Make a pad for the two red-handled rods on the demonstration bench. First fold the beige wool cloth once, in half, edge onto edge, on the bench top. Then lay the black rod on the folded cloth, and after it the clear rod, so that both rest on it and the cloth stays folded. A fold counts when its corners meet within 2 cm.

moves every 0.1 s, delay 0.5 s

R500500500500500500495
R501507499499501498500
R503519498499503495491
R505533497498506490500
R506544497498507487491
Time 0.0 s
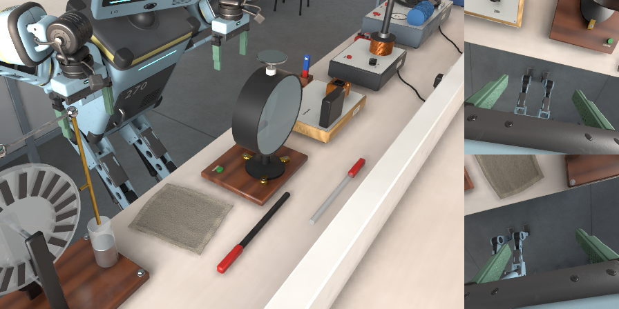C537 R419650475499600500441499419110e348611497 L501650557500600499441499419110e525615627

R507546497498507486500
R507542497498507487500e480546490
R507538497498507488490e483537496
R509540497499507488500e484519505
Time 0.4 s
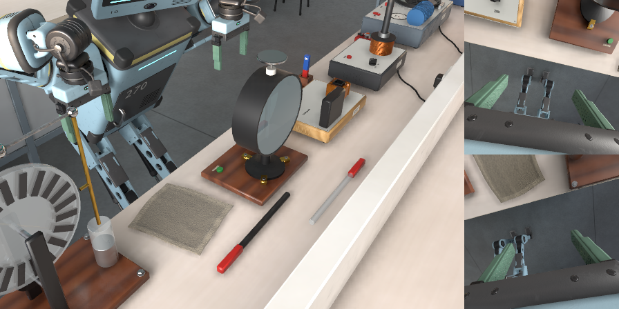C537 R420656475505600498438502421096e346613496 L501650557500600499441499419110e525615627

R510544496499508487491e486504511
R514543494501511489500
R521536492504514491495
R524526492506514496500
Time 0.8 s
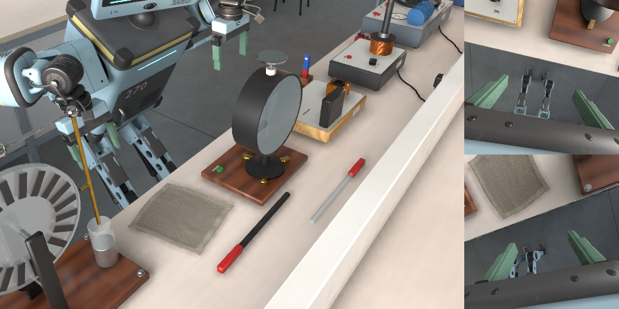C537 R423673473522597495432511427087e336632491 L500650557500600499441499419110e525615627

R522512493505512500500
R519504493505510502500
R518502493505510503496e532571475
R520501492506512504500e546572477
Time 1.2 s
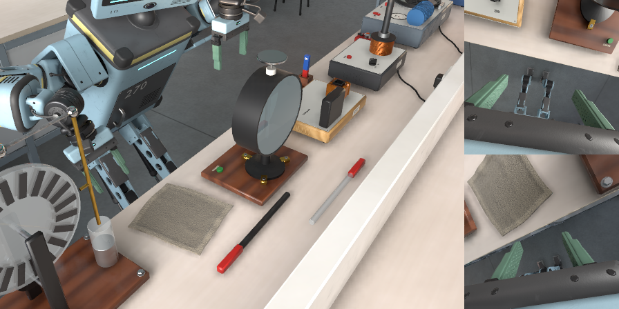C537 R429693472540591490425526438062e331638493 L500650557500600499441499419110e525615627

R523499493506512504496e550553482
R525499493506512505500e552534486
R528498491506514506496e554520488
R531498491506516507500e552506489
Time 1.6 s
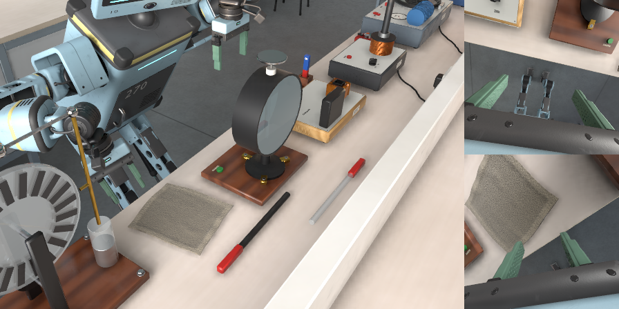C537 R438698468538592490416530455058e340655482 L500650557500600499441499419110e525615627

R532498490506516507496e546495491
R531498490505516506500e542488493
R530498491505516506496e539485495
R530497490505517507500e539482497
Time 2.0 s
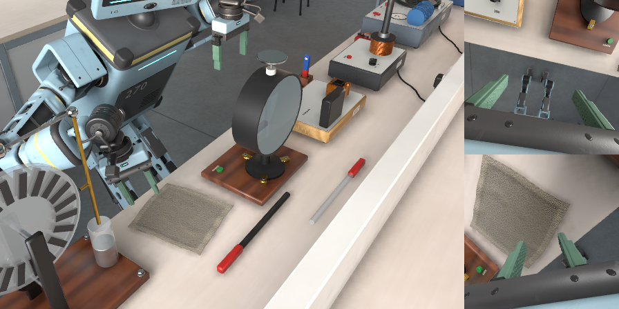C537 R449697465531595493407528474050e360679474 L501650557500600499441499419110e525615627

R531497489504517507496e539481500
R531498490503517507500e539478502
R531498490503517506497e538476504
R532502487503515506500e542480508
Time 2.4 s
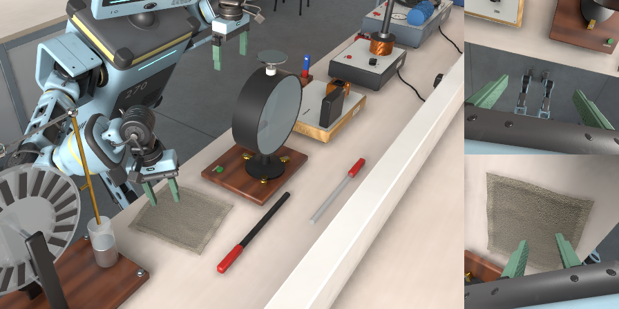C537 R462696461519598495402519500042e381678470 L501650557500600499441499419110e525615627

R534509485502513505500
R530515485501510504500
R522517487
R512513491499501500500
